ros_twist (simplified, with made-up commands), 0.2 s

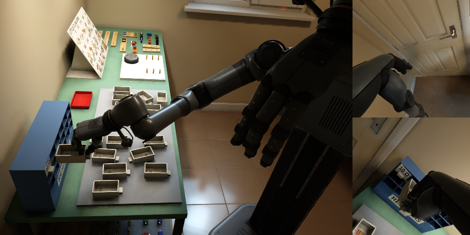R 685 -417 188, 8 -23 -97, 83 -53 20, 0, tips 16 40 123, 24 53 125, 6 53 124, -14 42 56. L 604 60 581, 0 0 -100, -100 0 0, 96, tips 17 13 122, 29 -106 123, 6 -107 125, -18 -107 121. Camera 923 182 812, -57 -55 -61, -75 65 11

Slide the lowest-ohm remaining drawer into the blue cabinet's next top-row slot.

right_twist: {linear: {x: 0.023, y: -0.014, z: -0.003}, angular: {x: -0.03, y: -0.03, z: -0.05}}
right_gripper: {position: 0.000}
right_thumb: {thumb_x: 0.000, thumb_y: 0.000, thumb_z: 0.000}
right_index: {index_x: 0.000, index_y: 0.000, index_z: 0.000}
right_middle: {middle_x: 0.000, middle_y: 0.000, middle_z: 0.000}
right_ring: {ring_x: 0.000, ring_y: 0.000, ring_z: 0.000}
left_twist: {linear: {x: 0.000, y: 0.000, z: 0.000}, angular: {x: 0.00, y: 0.00, z: 0.00}}
left_gripper: {position: 0.096}
left_thumb: {thumb_x: 0.000, thumb_y: 0.000, thumb_z: 0.000}
left_index: {index_x: 0.000, index_y: 0.000, index_z: 0.000}
left_middle: {middle_x: 0.000, middle_y: 0.000, middle_z: 0.000}
left_ring: {ring_x: 0.000, ring_y: 0.000, ring_z: 0.000}
